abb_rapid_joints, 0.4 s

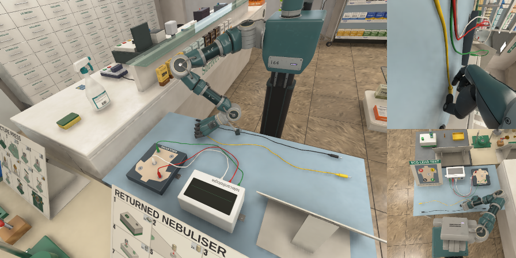R joints 77 42 -135 122 25 -112 94, 359 -305 5, -17 -79 -59, 98 -21 0, 12, tips 18 28 106, 17 66 108, 7 43 74, -10 40 66, -22 39 60. Torso joints 708. Base. Camera 965 116 669, -61 -45 -66, -51 85 -12
MoveAbsJ [76.9,42.4,-135.4,121.7,24.6,-112.3,94.4], vmax, fine, tool0;
g_MoveTo 11.9;
Set_thumb [17.7,27.8,106.1];
Set_index [17.4,66.0,107.7];
Set_middle [6.5,43.3,73.8];
Set_ring [-9.8,40.1,66.0];
Set_little [-21.6,39.1,59.6];
Set_torso [707.6];
Set_base [0.0,0.0,0.0];

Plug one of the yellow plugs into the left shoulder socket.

MoveAbsJ [76.5,42.2,-135.3,121.3,24.4,-112.2,94.5], vmax, fine, tool0;
g_MoveTo 12.4;
Set_thumb [18.2,28.5,107.0];
Set_index [17.4,65.8,107.7];
Set_middle [6.5,43.7,73.7];
Set_ring [-9.8,40.2,66.1];
Set_little [-21.4,39.1,59.7];
